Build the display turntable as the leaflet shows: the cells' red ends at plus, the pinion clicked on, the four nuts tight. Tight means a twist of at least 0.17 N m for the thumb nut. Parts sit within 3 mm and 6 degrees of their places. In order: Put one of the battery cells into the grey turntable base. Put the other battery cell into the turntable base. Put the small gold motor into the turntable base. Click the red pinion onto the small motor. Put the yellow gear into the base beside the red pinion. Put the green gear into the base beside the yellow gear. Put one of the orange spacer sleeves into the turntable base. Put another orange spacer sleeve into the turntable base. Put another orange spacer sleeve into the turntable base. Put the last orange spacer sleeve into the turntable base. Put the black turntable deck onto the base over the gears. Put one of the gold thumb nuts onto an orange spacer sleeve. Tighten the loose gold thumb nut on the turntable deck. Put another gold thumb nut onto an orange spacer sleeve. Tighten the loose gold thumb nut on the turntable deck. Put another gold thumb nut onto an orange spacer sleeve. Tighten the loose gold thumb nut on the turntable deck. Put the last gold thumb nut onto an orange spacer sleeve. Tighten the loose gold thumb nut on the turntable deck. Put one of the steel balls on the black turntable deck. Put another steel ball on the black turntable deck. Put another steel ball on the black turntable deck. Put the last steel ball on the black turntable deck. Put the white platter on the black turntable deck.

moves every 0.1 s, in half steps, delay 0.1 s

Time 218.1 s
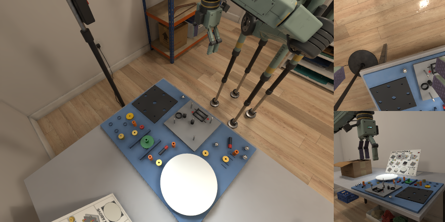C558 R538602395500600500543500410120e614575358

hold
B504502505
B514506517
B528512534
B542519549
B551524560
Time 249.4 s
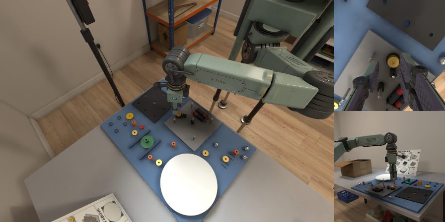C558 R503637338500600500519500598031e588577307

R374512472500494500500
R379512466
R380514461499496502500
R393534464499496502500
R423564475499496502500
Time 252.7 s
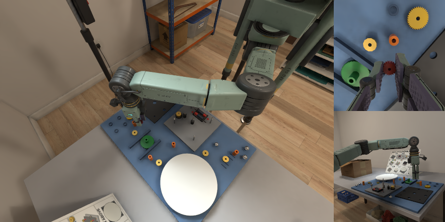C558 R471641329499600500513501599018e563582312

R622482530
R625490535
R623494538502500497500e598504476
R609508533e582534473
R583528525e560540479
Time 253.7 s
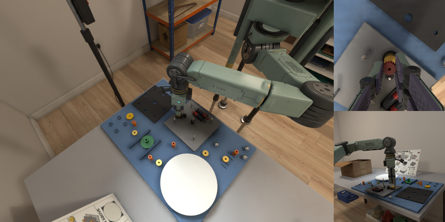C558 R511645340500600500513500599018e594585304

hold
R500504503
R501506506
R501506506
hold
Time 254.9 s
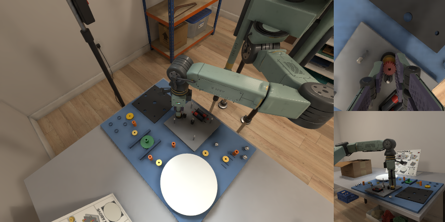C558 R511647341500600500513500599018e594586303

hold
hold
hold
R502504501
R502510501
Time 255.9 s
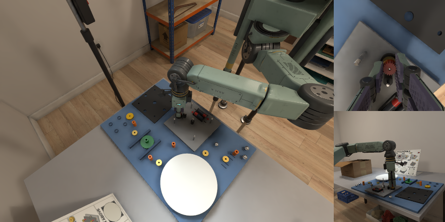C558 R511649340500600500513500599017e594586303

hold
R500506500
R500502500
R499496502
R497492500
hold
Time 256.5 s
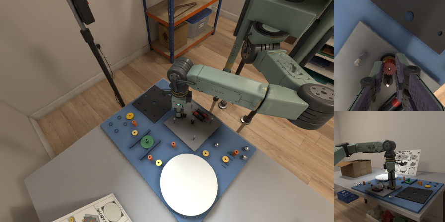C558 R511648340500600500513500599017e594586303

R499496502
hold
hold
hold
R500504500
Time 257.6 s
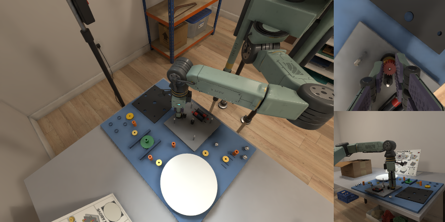C558 R511649340500600500513500599017e594586303

hold
hold
hold
hold
hold
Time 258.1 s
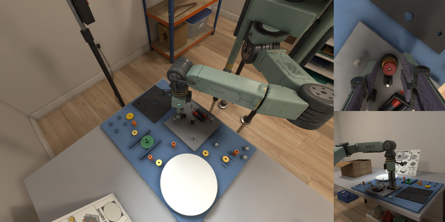C558 R511649340500600500513500599044e594586303

hold
hold
R500492500
R500480500
R492458501500498500500
R478434503500496500500
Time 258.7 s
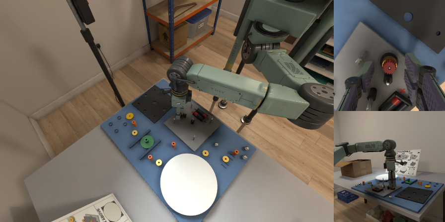C558 R511646340500600500513500599046e593584304

R448438505500494500500
R413470507500492500500
R383502509500490500500
R372512511500488500500
R376510509499488502500
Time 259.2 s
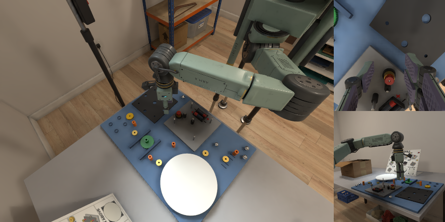C558 R492638342500600501506499600046e572581309

R377508507499488502500
R375508503499490502500
R375512500499490502500
R390530500498490503500
R419560500498490503500
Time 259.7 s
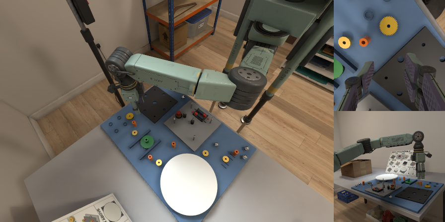C558 R460640343501600501497499600046e545585322

R453574498498492503500
R480564497
R496536499
R500516500
hold
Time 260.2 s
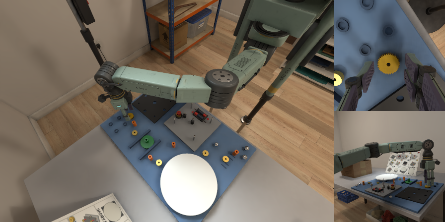C558 R452653343500600500492500600046e540592324

hold
hold
R501508498
R502514497
R502518497
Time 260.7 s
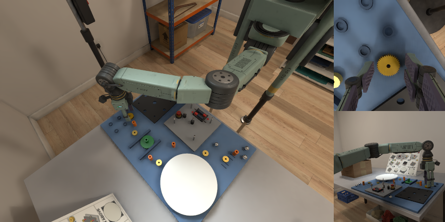C558 R452655343500600500492500600046e540592324

R501516498
hold
hold
hold
R500500500501500498480
hold
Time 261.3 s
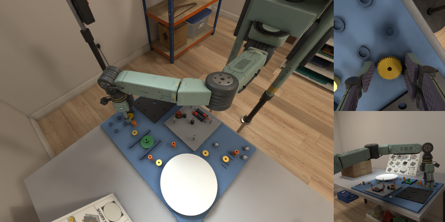C558 R452657342500600500492500600046e540593324

R499502502500500500500
hold
R502500501
hold
R500498500500500500492
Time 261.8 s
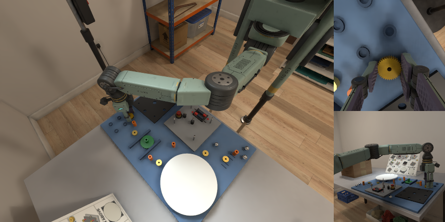C558 R452657343500600500492500600034e540593324

R500482500
R503460500
R510426497500502500500
R525406497500504500500
R569424493500506500500
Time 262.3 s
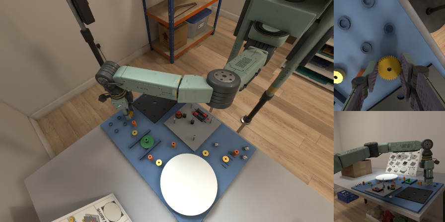C558 R453646342500600500493500600034e542587323

R611460491500508500500
R635488487501510498500
R638494490502510497500
R637496491502508497500
R636494490502508497500e619498462
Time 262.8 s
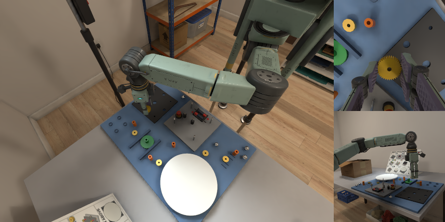C558 R482638340499600499501501600034e571580309

R637494488502510497500
R637498488501510496500
R619512492500508497500
R589528497501506498500
R548538500
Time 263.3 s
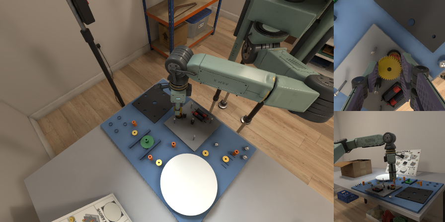C558 R514638338499600499508501600034e600581305

R520536501501502498500
R502522501
hold
hold
R500500500
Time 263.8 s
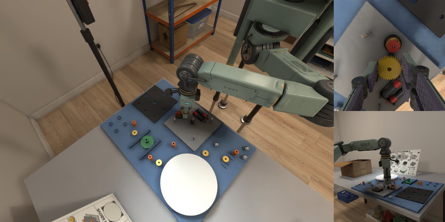C558 R519644338500600500510500600034e602584304

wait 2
R500502503
R499506504
R499506504
R498506503
hold
R499502502
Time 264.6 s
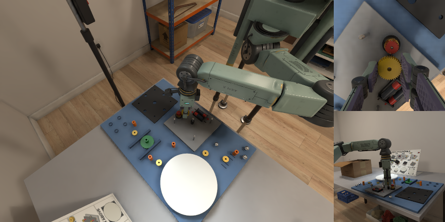C558 R518646339500600500510500600034e602584304

hold
hold
R500502500
R499506502
R500508503
R500508503
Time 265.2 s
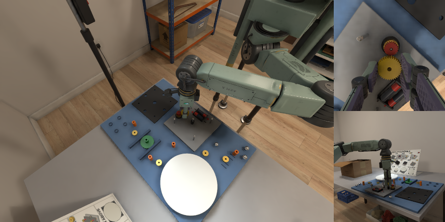C558 R518646339500600500510500600034e601584304

hold
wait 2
R502508501
hold
R500508503
hold
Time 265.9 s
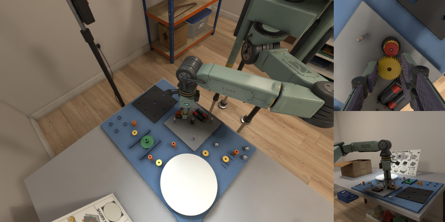C558 R518648339500600500510500600034e601585304

hold
R500506503
R500512503
hold
hold
hold
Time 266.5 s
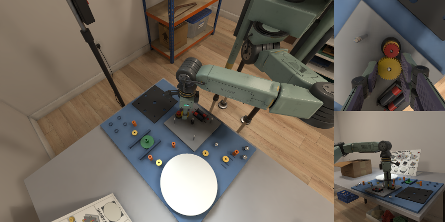C558 R518649339500600499510501600034e601585303

R500502503501500498514
R500502503501500498509
hold
hold
R498492499
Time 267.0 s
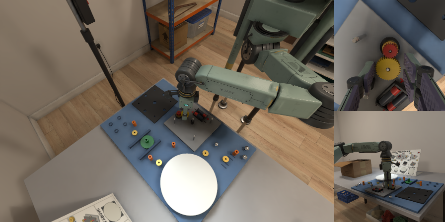C558 R518649340500600500510500600043e601585303

R498476496
R490454490
R478432483
R454438468
R427472450
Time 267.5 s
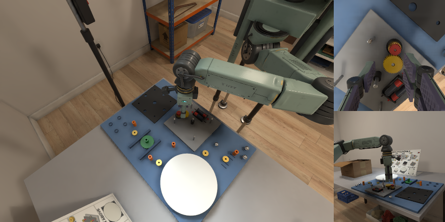C558 R513637336500600500510500600043e598581305

R403502436
R394514431
R392512430499500502500
R394508431
R402516433
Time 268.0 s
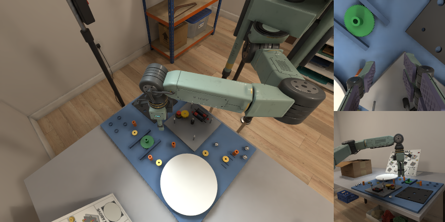C558 R488638319501600501510499600043e577584307

R413530439
R438542453
R469544478
R491534495
hold
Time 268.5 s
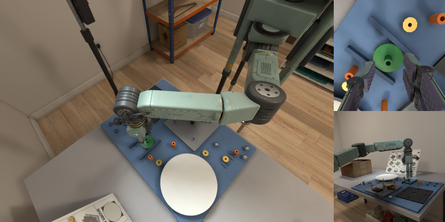C558 R475647310501600501510499600043e564590309

hold
R501502498
hold
hold
R501514498500500500485
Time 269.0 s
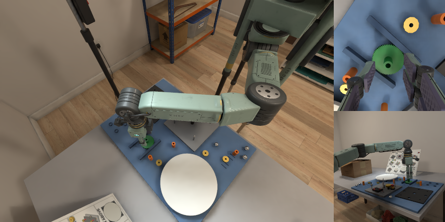C558 R475647310500600500510500600043e565590309

R505526497
R505532497
R501524498
R499516502
hold
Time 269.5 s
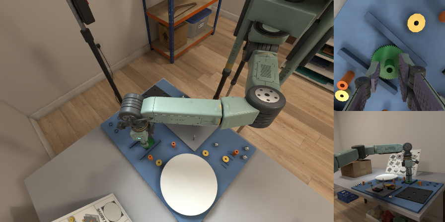C558 R475653309500600500510500600028e566593308

hold
hold
R500500500500500500481
hold
hold
hold
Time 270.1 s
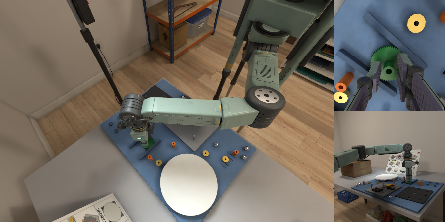C558 R475653309500600500510500600017e566593308

hold
hold
R501490498
R501474498500500500495
R509446502
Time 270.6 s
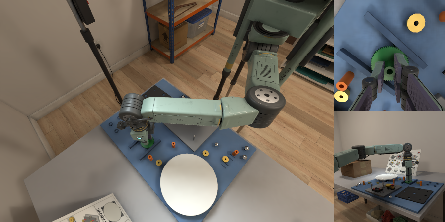C558 R476651309500600500510500600013e566592308

R522420507
R550416517
R586440530
R611466540e603478479
R621480550e610484483
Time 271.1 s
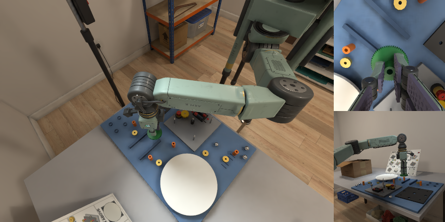C558 R491635315499600499510501600013e582583306

R622486556e608488489
R625486558
R620494554
R609508546
R581522533
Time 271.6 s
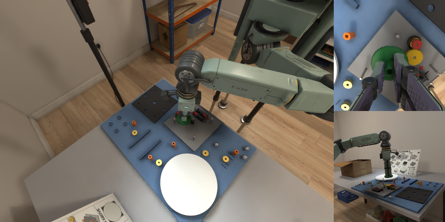C558 R521633328499600499510501600013e609580305

R539530515
R508526506
R499514502
R502504501
hold
